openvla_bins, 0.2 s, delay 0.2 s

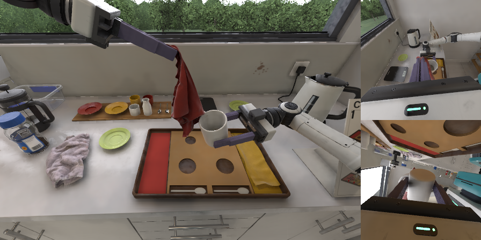R 100 40 442, -97 23 -9, 23 70 -68, 76. L -24 -152 320, 87 24 43, 20 62 -76, 2. Base. Head -3 39. Camera 464, 0 -78 -63

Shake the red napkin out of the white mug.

128 125 126 128 128 128 130 128 126 127 132 142 115 3 128 128 128 128 128
